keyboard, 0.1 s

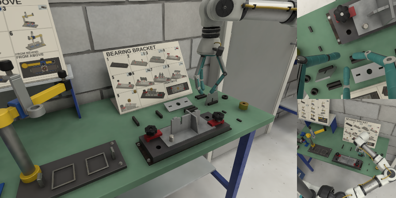R 214 285 608, 1 100 0, -90 1 43, 31, tips 0 -23 200, 19 11 199, -19 11 199. Base. Camera 1225, -3 46 89, 100 6 0

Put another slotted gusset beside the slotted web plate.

> d12 f3 w17 e6
